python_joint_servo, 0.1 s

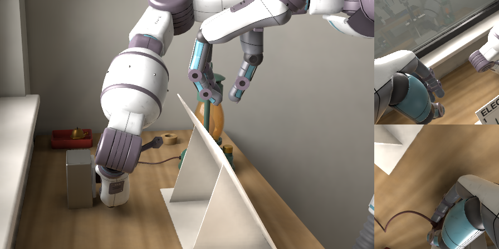R joints 101 22 -125 83 68 -93 -25, 673 -276 66, 7 -99 -13, -2 13 -99, 6, tips 23 37 153, 28 73 154, 9 55 79. L joints 129 70 -105 133 77 -58 55, 556 186 396, -4 -16 -99, -96 28 -1, 10, tips 21 -43 153, 33 -73 155, 9 -73 154. Torso joints 524. Base. Camera 874 941 598, -30 -90 -30, -95 31 3
right.servo_j([1.771, 0.388, -2.186, 1.449, 1.188, -1.630, -0.444])
right.gripper.move(0.006)
right.move_thumb(0.023, 0.037, 0.153)
right.move_index(0.028, 0.073, 0.154)
right.move_middle(0.009, 0.055, 0.079)
left.servo_j([2.252, 1.214, -1.825, 2.314, 1.344, -1.021, 0.969])
left.gripper.move(0.010)
left.move_thumb(0.021, -0.043, 0.153)
left.move_index(0.033, -0.073, 0.155)
left.move_middle(0.009, -0.073, 0.154)
torso.move(0.524)
base.move(0.000, 0.000, 0.000)

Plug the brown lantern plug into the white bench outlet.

right.servo_j([1.765, 0.376, -2.187, 1.412, 1.176, -1.617, -0.462])
right.gripper.move(0.000)
right.move_thumb(0.025, 0.073, 0.138)
right.move_index(0.030, 0.042, 0.138)
left.move_index(0.034, -0.073, 0.154)
